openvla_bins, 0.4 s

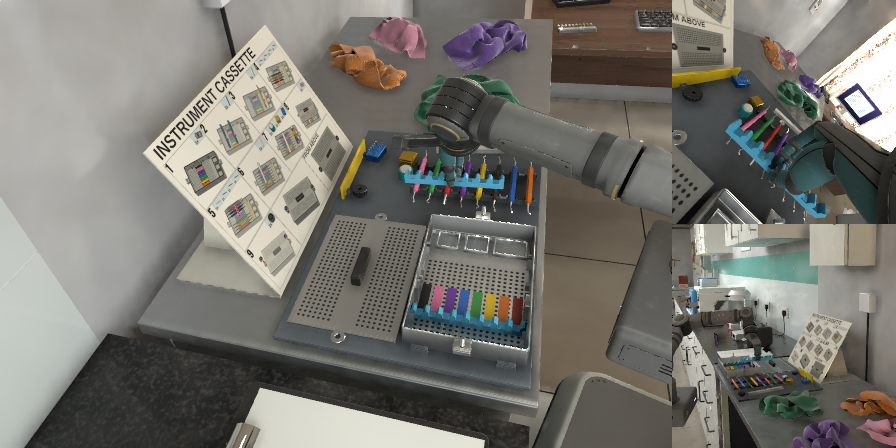R 189 -78 869, 10 73 67, 27 -67 69, 7, tips 12 28 104, 17 47 106, 4 48 105. Base. Camera 642, -11 -74 -67

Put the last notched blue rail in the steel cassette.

130 164 85 128 128 128 0 128 128 128 128 128 128 128 128 128 128 128 128
